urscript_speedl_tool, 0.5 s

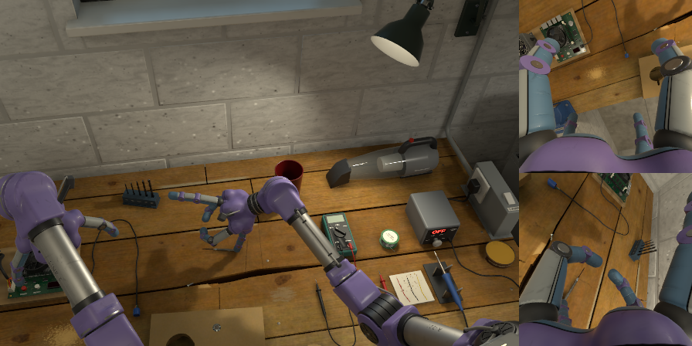R -156 1161 854, -81 58 5, 6 0 100, 22, tips 0 -21 162, 146 0 158, 0 21 163, -145 0 158. L -424 955 619, -4 98 17, 83 -7 55, 195, tips 0 110 179, 110 0 179, 0 -110 179, -110 0 179. Camera 2154, 0 74 67, 100 -1 0

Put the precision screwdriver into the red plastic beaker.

speedl(in_tool([-0.075, 0.016, 0.000, -0.02, -0.86, -0.05]), a=5) # right
rq_move(227) # right
set_thumb([0.000, 0.000, 0.000]) # right
set_index([0.000, 0.000, 0.000]) # right
set_middle([0.000, 0.000, 0.000]) # right
set_ring([0.013, 0.000, 0.013]) # right
speedl(in_tool([0.000, 0.000, 0.000, 0.00, 0.00, 0.00]), a=5) # left
rq_move(0) # left
set_thumb([0.000, 0.000, 0.000]) # left
set_index([0.000, 0.000, 0.000]) # left
set_middle([0.000, 0.000, 0.000]) # left
set_ring([0.000, 0.000, 0.000]) # left
